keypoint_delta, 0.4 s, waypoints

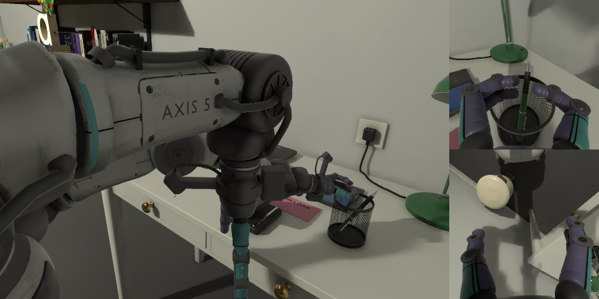R 18 222 257, 0 100 0, -7 0 100, 83, tips 0 -50 96, 8 49 97, -8 49 97. L 283 317 575, 97 18 15, 15 0 -99, 12, tips 0 13 84, 8 -10 85, -8 -10 85. Camera 441, 1 38 93, 100 -3 0

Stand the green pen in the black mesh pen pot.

R500500500 L459453492503501485498501515t500506500i500491500m500491500
